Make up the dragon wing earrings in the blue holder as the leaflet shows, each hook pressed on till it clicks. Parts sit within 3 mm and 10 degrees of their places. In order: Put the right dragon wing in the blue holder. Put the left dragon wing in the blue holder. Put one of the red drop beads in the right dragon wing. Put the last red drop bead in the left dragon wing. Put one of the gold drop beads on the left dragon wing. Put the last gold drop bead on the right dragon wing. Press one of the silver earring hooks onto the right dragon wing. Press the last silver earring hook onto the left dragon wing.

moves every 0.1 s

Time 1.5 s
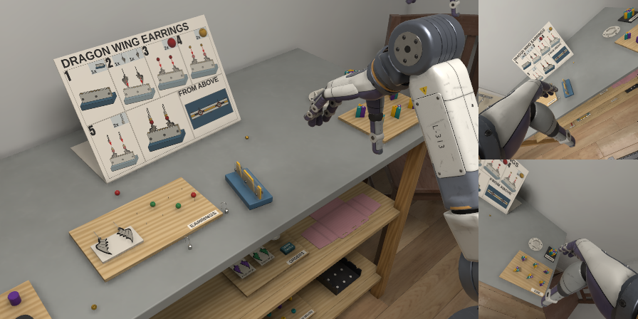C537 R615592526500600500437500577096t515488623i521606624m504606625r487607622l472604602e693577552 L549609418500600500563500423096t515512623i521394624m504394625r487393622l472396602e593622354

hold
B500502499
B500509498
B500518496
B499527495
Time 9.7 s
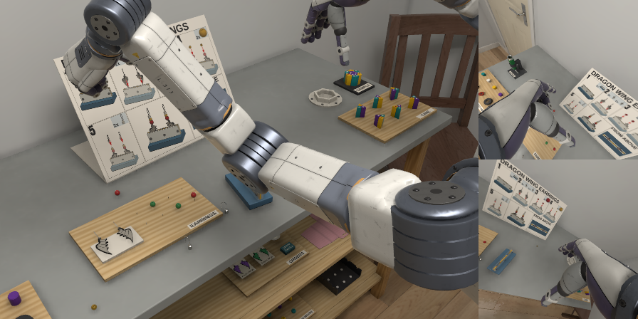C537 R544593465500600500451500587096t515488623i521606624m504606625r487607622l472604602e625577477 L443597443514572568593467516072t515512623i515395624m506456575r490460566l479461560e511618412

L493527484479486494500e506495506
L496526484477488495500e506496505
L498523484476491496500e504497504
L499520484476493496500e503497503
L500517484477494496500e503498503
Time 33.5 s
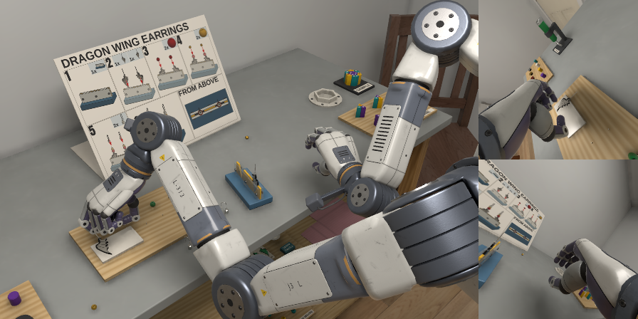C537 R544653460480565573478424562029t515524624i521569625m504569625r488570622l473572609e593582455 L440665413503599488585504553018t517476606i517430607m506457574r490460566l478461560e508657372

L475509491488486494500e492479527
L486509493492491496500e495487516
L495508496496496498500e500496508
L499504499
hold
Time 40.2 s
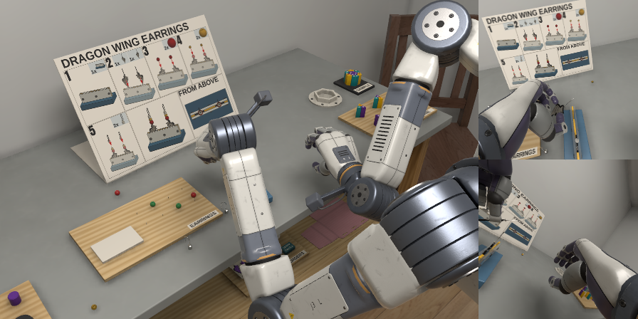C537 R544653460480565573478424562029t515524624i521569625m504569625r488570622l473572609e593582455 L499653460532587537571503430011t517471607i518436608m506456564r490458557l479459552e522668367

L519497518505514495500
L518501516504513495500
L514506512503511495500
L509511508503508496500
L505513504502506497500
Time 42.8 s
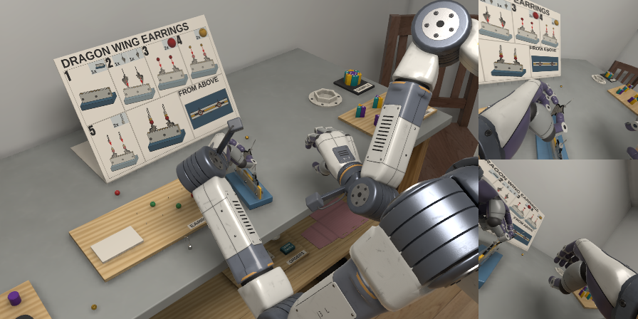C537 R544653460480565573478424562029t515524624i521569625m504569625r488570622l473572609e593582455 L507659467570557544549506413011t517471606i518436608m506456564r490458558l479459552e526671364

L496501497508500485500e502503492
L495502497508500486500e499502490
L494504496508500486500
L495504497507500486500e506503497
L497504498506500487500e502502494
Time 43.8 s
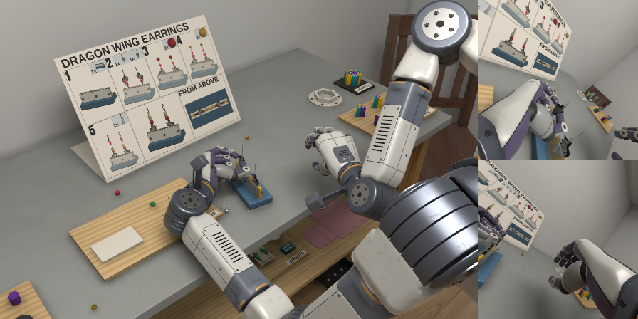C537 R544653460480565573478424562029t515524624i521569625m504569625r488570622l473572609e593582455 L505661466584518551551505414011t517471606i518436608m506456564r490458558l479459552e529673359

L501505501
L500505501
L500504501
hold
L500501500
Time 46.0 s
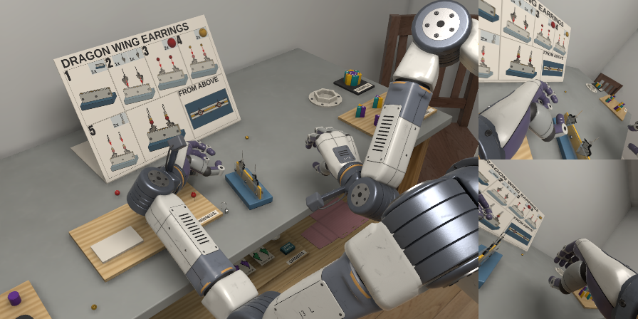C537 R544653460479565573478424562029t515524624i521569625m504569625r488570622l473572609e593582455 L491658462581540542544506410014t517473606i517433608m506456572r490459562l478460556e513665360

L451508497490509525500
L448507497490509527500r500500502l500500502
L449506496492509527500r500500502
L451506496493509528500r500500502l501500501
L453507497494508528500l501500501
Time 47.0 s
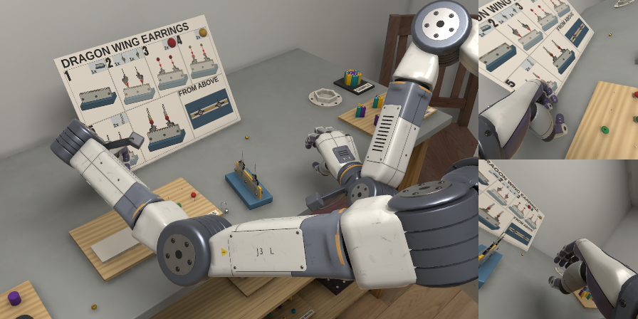C537 R544653460480565573478424562029t515524624i521569625m504569625r488570622l473572609e593582455 L437669457512599508504508400014t517473606i517433608m506456574r490459566l478461560e488633373

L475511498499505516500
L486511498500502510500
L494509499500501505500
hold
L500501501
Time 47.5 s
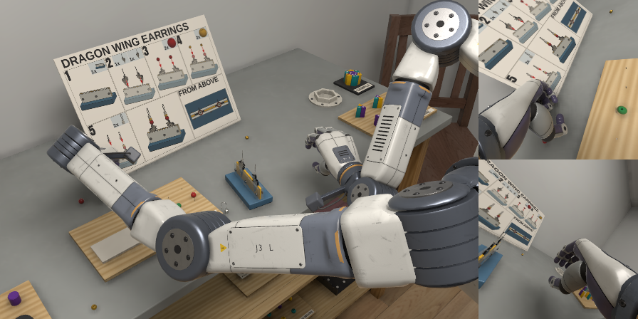C537 R544653460480565573478424562029t515524624i521569625m504569625r488570622l473572609e593582455 L431673456500600507499507400014t517473606i517433608m506456574r490459566l478461560e488631374

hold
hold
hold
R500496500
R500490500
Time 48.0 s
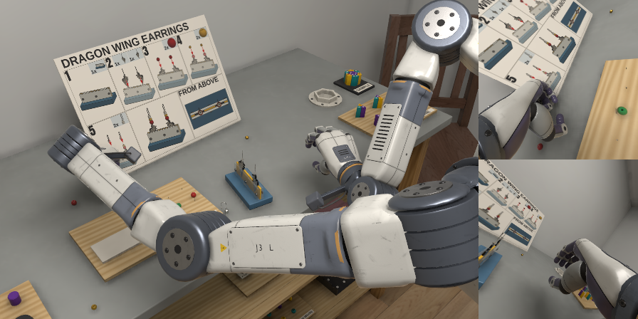C537 R544652460480565573478424562029t515524624i521569625m504569625r488570622l473572609e593581455 L431673456500600507499507400014t517473606i517433608m506456574r490459566l478461560e488632374

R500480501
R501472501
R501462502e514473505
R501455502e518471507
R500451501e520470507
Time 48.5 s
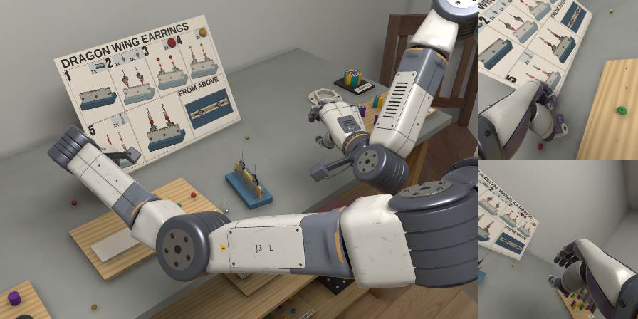C537 R544633461479565573478424562029t515524624i521569625m504569625r488570622l473572609e599569457 L431673456500600507499507400014t517473606i517433608m506456574r490459566l478461560e488632374

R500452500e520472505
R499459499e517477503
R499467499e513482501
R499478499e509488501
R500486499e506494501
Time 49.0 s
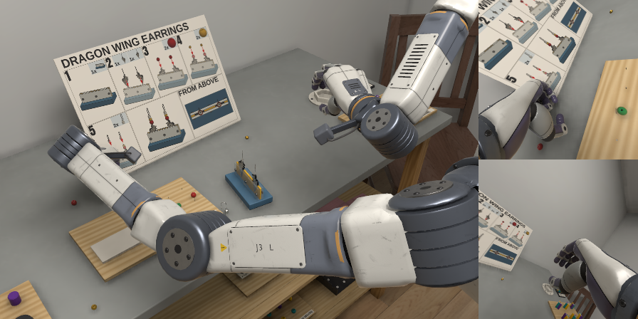C537 R544616460480566573478425562029t515524624i521569625m504569625r488570622l473572609e607558459 L431673456500600507499507400014t517473606i517433608m506456574r490459566l478461560e488631374

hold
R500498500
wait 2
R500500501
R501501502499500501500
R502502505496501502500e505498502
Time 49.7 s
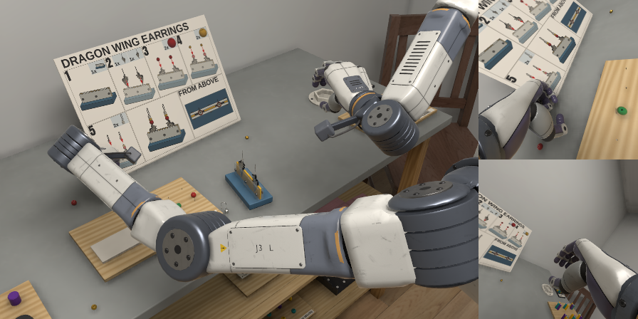C537 R544615461479566572478425562029t515524624i521569625m504569625r488570622l473572609e608558459 L431673456500600507499507400014t517473606i517433608m506456574r490459566l478461560e488632374

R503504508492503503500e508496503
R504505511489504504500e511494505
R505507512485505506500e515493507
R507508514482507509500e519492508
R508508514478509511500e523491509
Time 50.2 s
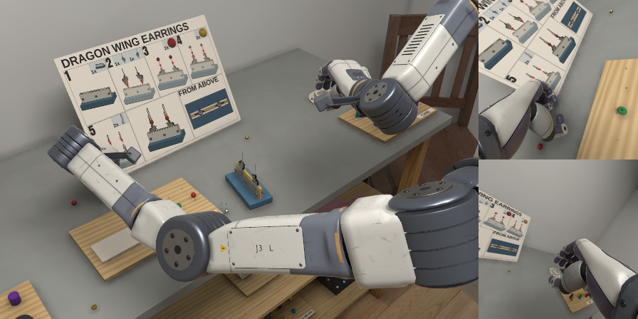C537 R547619466477580555493442581029t515524624i521569625m504569625r488570622l473572609e615555462 L431673456500600507499507400014t517473606i517433608m506456574r490459566l478461560e488632374

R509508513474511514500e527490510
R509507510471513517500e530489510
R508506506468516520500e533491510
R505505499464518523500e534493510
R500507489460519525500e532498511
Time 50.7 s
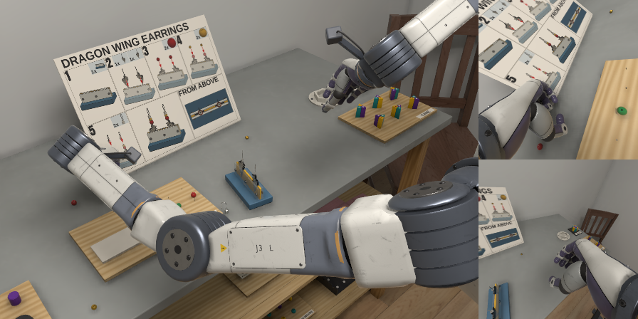C537 R549623468458589518526492596029t515525624i521569625m504569625r488570622l473572609e630550468 L431673456500600507499507400014t517473606i517433608m506456574r490459566l478461560e488632374

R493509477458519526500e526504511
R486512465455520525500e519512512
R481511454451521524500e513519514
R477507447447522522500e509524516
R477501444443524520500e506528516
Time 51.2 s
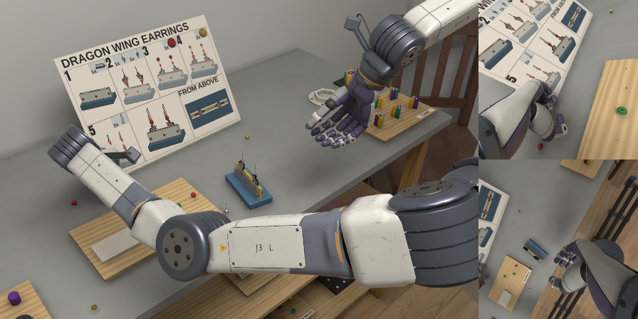C537 R539626444418552474540583539029t515525624i521569625m504569625r488570622l473572609e639557474 L431673456500600507499507400014t517473606i517433608m506456574r490459566l478461560e488631374

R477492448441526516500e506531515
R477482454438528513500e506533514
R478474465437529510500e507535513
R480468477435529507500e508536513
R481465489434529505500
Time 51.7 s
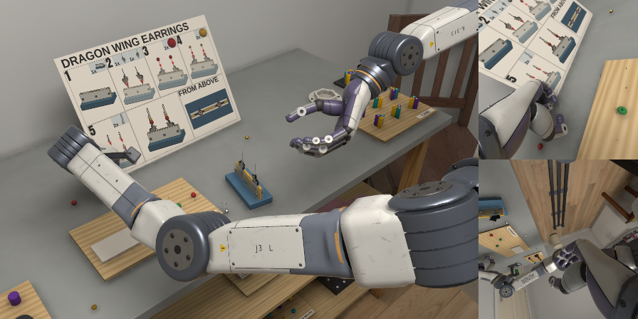C537 R527612426401511492513565425029t515525624i521569625m504569625r488570622l473572609e642572481 L431673456500600507499507400014t517473606i517433608m506456574r490459566l478461560e488632374

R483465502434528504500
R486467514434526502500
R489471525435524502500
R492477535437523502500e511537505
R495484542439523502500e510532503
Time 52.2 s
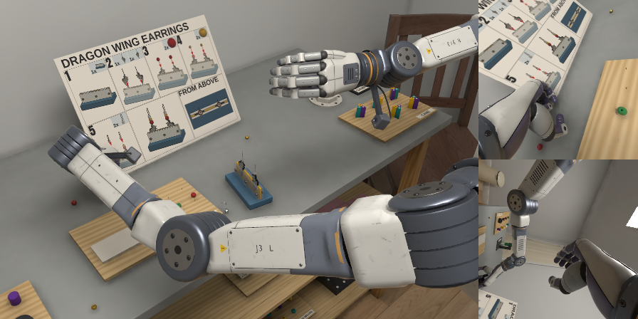C537 R521598437404518523472466410029t515525624i521569625m504569625r488570622l473572609e647589484 L431673456500600507499507400014t517473606i517433608m506456574r490459566l478461560e488632374

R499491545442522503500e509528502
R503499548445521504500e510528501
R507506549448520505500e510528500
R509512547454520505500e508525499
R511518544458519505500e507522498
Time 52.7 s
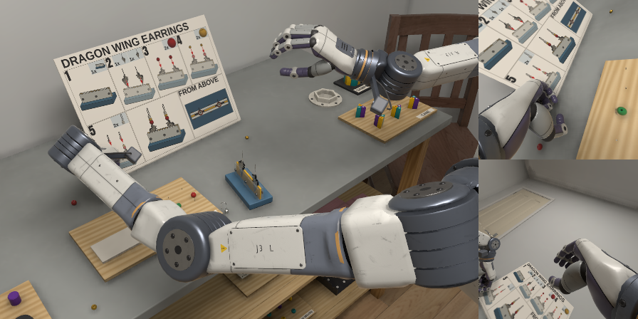C537 R524600465414542529457410500029t515525624i521569625m504569625r488570622l473572609e652602485 L431673456500600507499507400014t517473606i517433608m506456574r490459566l478461560e488632374

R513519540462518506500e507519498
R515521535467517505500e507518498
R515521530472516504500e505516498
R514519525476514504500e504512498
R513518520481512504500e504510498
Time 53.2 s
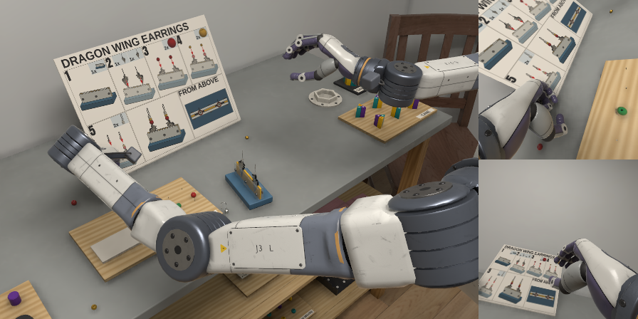C537 R531610481417549527471421555029t515525624i521569625m504569625r488570622l473572609e656611484 L431673456500600507499507400014t517473606i517433608m506456574r490459566l478461560e488632374

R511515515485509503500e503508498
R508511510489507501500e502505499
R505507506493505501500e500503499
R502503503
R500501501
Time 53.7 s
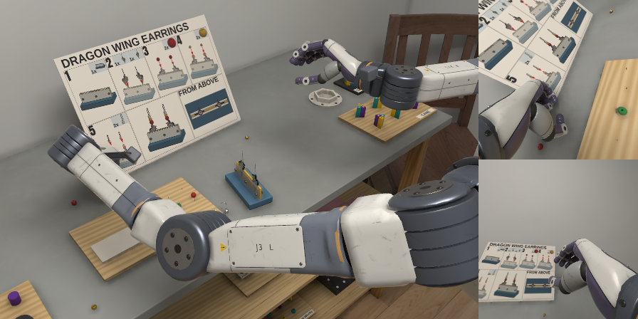C537 R535615487419551528481432571029t515525624i521569625m504569625r488570622l473572609e657613483 L431673456500600507499507400014t517473606i517433608m506456574r490459566l478461560e488631374

hold
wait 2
R500502499 L498497499500498500500
R501506500 L496494497500496500500
R501515500 L490494494501490500500
R502525502 L485497492501485500500
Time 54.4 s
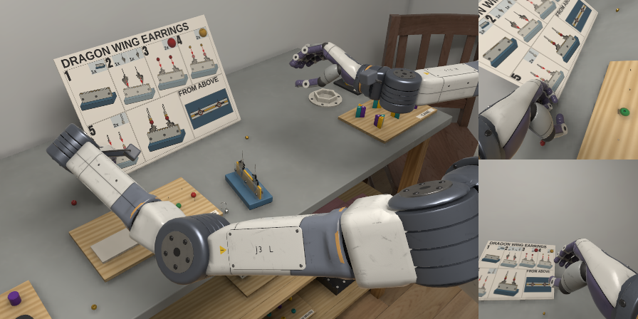C537 R535617487419551528481432571029t515525624i521569625m504569625r488570622l473572609e657615483 L430671455499600508503508400014t517473606i517433608m506456574r490459566l478461560e487632372

R502537503e505519495 L481498490500482500500
R501544504e505521493 L480499489500482500500
R500549504e503524491 L479499489500482500500
R500551503e502526490 L478498490500481500500
R500549502499500499500e501525490 L479499490500481500500
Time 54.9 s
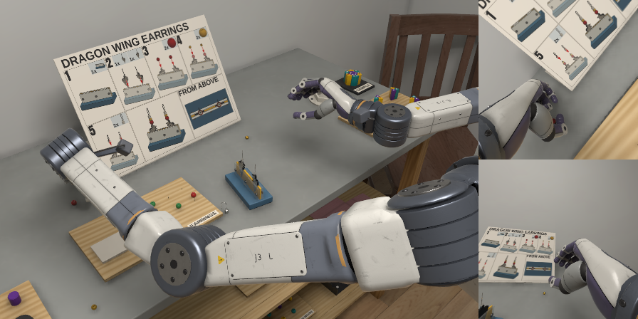C537 R535638488419551528481432571029t515525624i521569625m504569625r488570622l473572609e659627479 L419670450497600507535508407014t517473606i517433608m506456574r490459566l478461560e486633368

R499545501e499523490 L479500490500482500500
R498538499500500500500e497519491 L481502490500483500500
R497532496e495516492 L484504491500484500500
R496521496 L489506494500490501500
R497512496 L495508497500495501500
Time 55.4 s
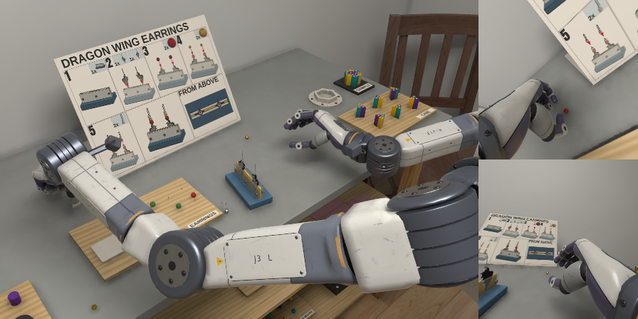C537 R534659487419552527480432571029t515525624i521569625m504569625r488570622l473572609e658637474 L409671444495600507562508422014t517473606i517433608m506456574r490459566l478461560e486633367

R498504498
R499501499
hold
hold
L500503501t501495500i501505500
L500506502
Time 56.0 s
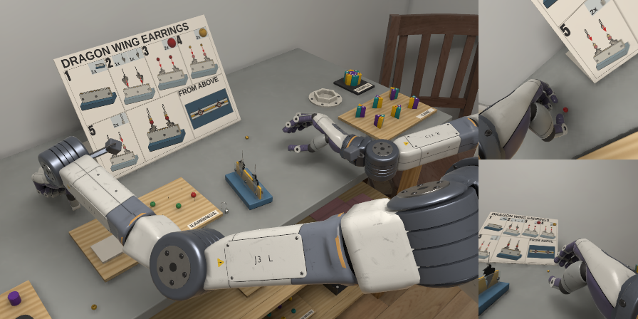C537 R534660487419552527480432571029t515525624i521569625m504569625r488570622l473572609e657637474 L409673444495600506563508423012t517472606i518434608m506456574r490459566l478461560e486634367

L501509503i500506500
L501511503i500505500
L501511502t500499500i500505500
L501508501t500498500i501506500
Lt500497500i501506500
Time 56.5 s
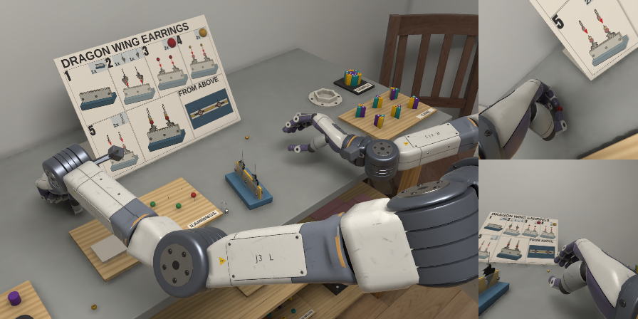C537 R534660487419552527480432571029t515525624i521569625m504569625r488570622l473572609e657637474 L409678445495600506563508423003t518467606i518442608m506456574r490459566l478461560e487634368

L500501500t500496500i500503499
Lt500499499i500502498l501500499
Lm500500497r500500498l501500498
Lr500500497l501500497
Lt500498499i500503499m500500497
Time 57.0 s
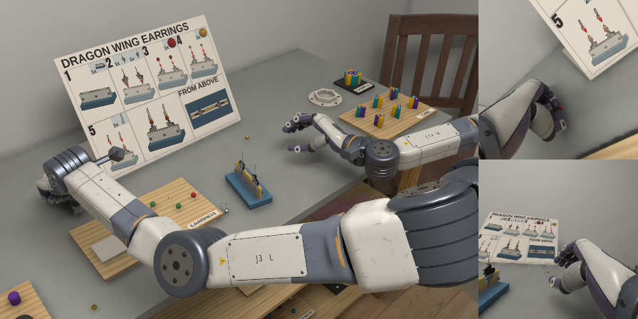C537 R534660487419552527480432571029t515525624i521569625m504569625r488570622l473572609e657637474 L409678445495600506563508423001t517467606i519444608m507456572r490459564l479461558e487635368

Lm500500497r500500497l500499498
L500499500
L500497500
L500496500
L501495500500501500500
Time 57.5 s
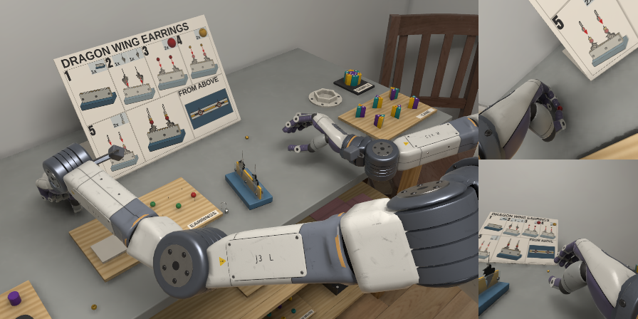C537 R534660487419552527480432571029t515525624i521569625m504569625r488570622l473572609e657637474 L409677445495600506563508423001t517466606i519444608m507456569r490459561l479460556e487634368

L503493501
L505492501500501500500
L507490501499502500500
L511489501500503500500
L522488501500505499500
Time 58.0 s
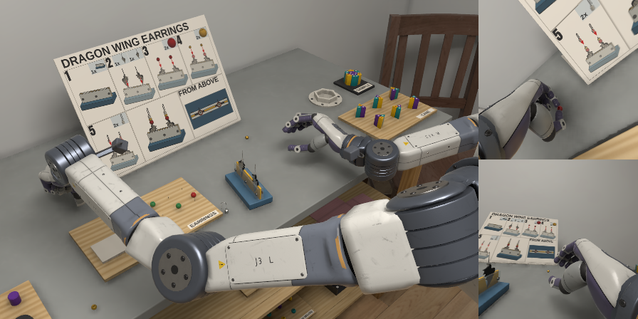C537 R534660487419552527480432571029t515525624i521569625m504569625r488570622l473572609e657637474 L413673446495600506561508421001t517466606i519444608m507456569r490459561l479460556e487635366

L535489501500507499500
L545488502500509500500
L551489503500510500500
L552489503500510499500
L552489503500510499500
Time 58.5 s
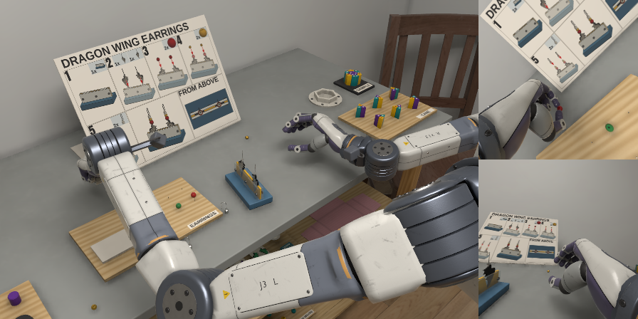C537 R534660487419552527480432571029t515525624i521569625m504569625r488570622l473572609e657637474 L436667447496600507548508413001t517466606i519444608m507456569r490459561l479460556e489643355

L552489504500510499500
L553489504500511499500
L551488504500511499500
L549487503500510499500
L549487503500510499500
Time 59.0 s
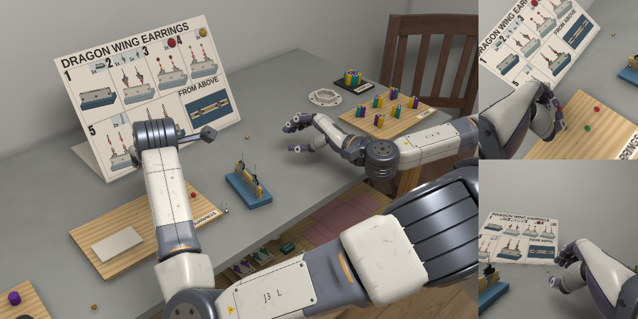C537 R534660487419552527480432571029t515525624i521569625m504569625r488570622l473572609e657637474 L462660449497600508531508405001t517466606i519444608m507456569r490459561l479460556e492647350

L550489503500511499500
L553490504500511499500
L555490505499510500500
L553488504499510500500
L551486503500510499500
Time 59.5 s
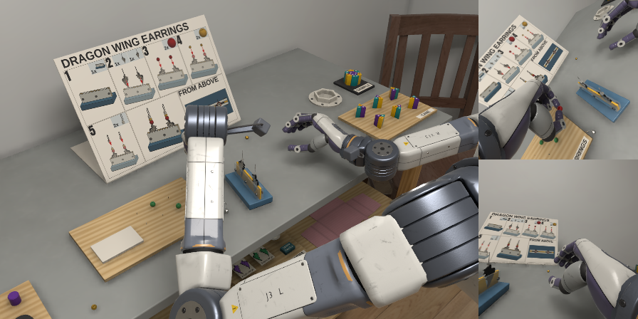C537 R534660487419552527480432571029t515525624i521569625m504569625r488570622l473572609e657637474 L490654451498600508513508401001t517466606i519444608m507456569r490459561l479460556e494649352

L547488502500509499500
L542491502500508499500
L532495502500506500500
L523498501500505500500
L514503501
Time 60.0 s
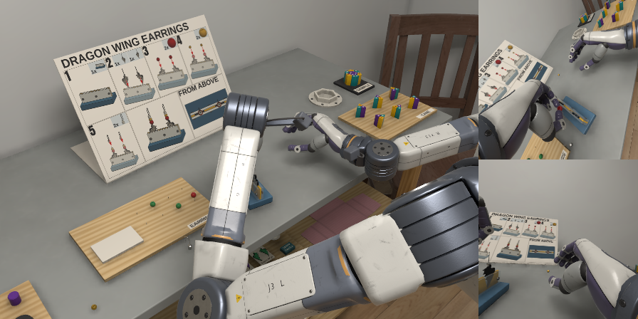C537 R534660487419552527480432571029t515525624i521569625m504569625r488570622l473572609e657637474 L510651452499600508500508400001t517466606i519444608m507456569r490459561l479460556e496651358

L506506500500502499500
hold
L499502500
hold
hold
hold
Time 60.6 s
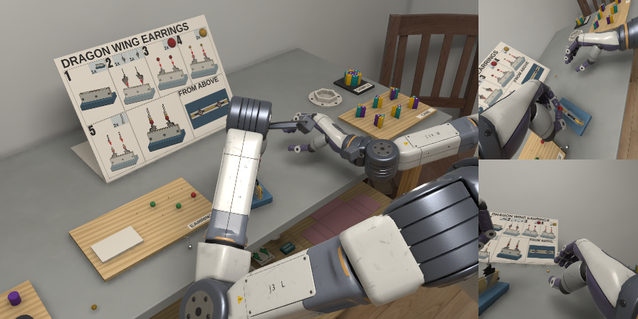C537 R534660487419552527480432571029t515525624i521569625m504569625r488570622l473572609e657637474 L511652452500600508499508400001t517466606i519444608m507456569r490459561l479460556e497652357

L499500501
L497501501
L497501502
L497502501
L498502501
